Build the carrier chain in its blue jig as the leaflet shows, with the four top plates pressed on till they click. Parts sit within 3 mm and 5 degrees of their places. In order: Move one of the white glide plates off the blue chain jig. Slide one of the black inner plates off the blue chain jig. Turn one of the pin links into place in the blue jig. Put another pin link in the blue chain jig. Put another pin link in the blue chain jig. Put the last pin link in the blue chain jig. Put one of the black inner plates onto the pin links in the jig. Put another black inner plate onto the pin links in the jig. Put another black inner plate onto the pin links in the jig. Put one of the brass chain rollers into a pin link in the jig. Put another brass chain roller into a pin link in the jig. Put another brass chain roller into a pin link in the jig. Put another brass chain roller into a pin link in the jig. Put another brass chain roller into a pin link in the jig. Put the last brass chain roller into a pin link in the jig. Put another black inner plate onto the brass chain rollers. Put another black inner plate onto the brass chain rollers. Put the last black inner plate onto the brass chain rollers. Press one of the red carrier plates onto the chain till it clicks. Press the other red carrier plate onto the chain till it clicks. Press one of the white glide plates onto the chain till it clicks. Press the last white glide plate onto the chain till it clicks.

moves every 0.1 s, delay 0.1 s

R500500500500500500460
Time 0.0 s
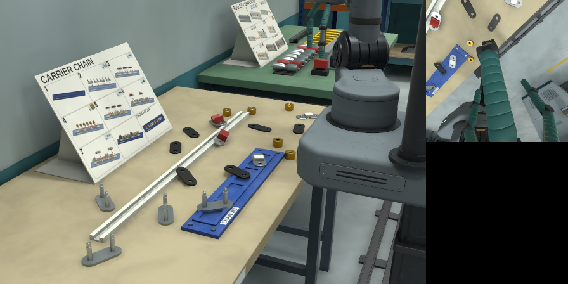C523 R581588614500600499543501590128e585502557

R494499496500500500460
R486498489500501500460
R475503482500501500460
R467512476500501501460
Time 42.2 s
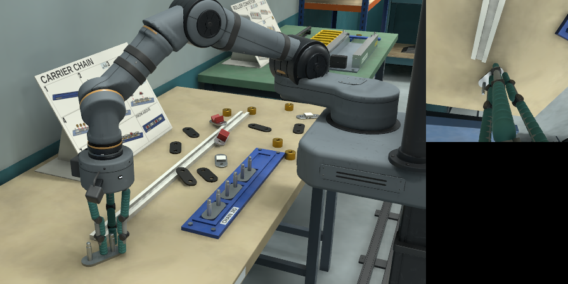C523 R449651478500600500579500561026e491546504

hold
hold
hold
hold
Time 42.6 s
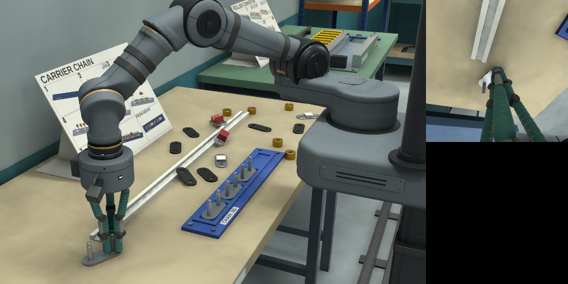C523 R449651479500600500579500561010e491546504

hold
hold
hold
hold
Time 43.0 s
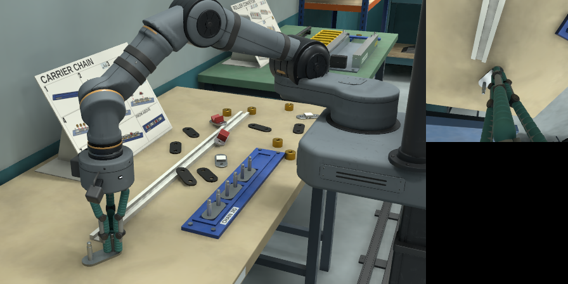C523 R449651479500600500579500561009e491546504

hold
R500498500
R502487502500499500500
R505474506500498500500
R513467517500496500500
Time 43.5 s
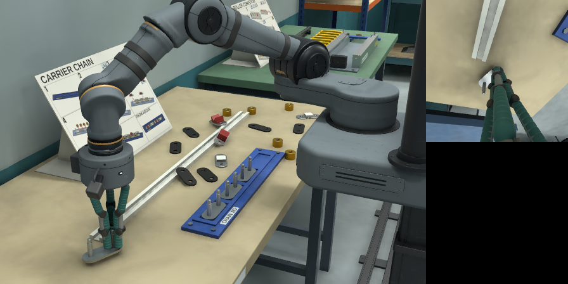C523 R450646480500600500578500562009e493542505

R522467529500495500500e523472526
R528472536500495500500e530472532
R531478540500495499500
R532483540501495499500
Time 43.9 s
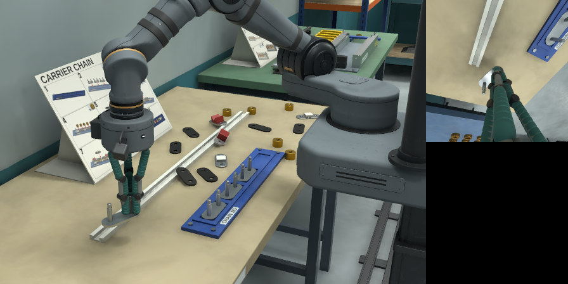C523 R461634494498600500573501568009e506529518

R532485541501496498500
R532487542501496498500
R533489543500495499500
R533491542500495499500
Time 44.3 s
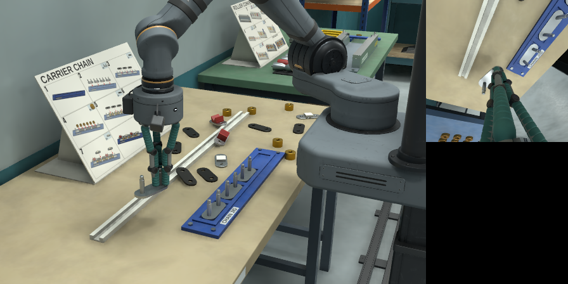C523 R475628511499600500568501573009e519520531

R533492542500496499500
R533494543501496499500
R533496543501496499500
R533497543500496499500
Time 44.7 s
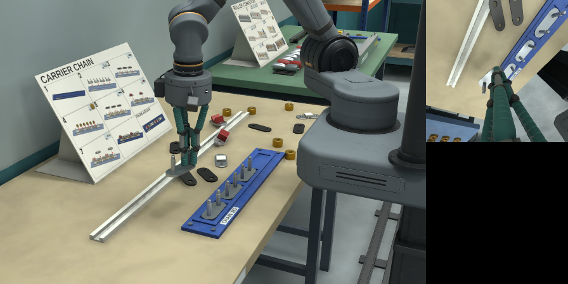C523 R490626530499600500563500577009e533513542

R533497543500495499500
R533498543500495499500
R533500543501496499500
R532502543501496500500
